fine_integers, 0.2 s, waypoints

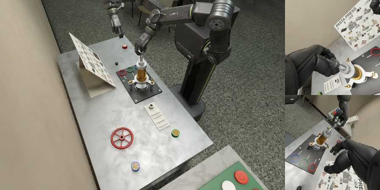R 493 -238 322, 0 0 -100, 11 99 0, 45, tips 13 10 104, 20 68 106, 5 68 105, -8 34 55, -17 33 50. L 455 -17 319, -1 1 -100, -100 -8 1, 23, tips 13 -20 104, 20 -56 105, 5 -55 105, -8 -35 47, -18 -35 43. Base. Camera 816 653 916, -29 -53 -80, -88 48 0
49315,-23845,32179,1678,31361,30,4543,1263,1030,10434,1989,6820,10564,514,6845,10536,-825,3354,5545,-1742,3300,5006,45533,-1694,31865,-23048,21330,208,2256,1322,-2047,10449,2005,-5591,10536,454,-5535,10492,-831,-3510,4738,-1816,-3459,4308,0,0,0

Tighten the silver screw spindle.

49302,-23859,32187,1677,31361,8,4570,1262,1020,10433,1991,6801,10563,517,6848,10532,-826,3353,5542,-1724,3302,5022,45511,-1657,31834,-17406,26201,110,760,1397,-4161,9819,1856,-4537,10192,449,-4539,10109,-837,-3523,4709,-1768,-3380,4362,-7,3,1
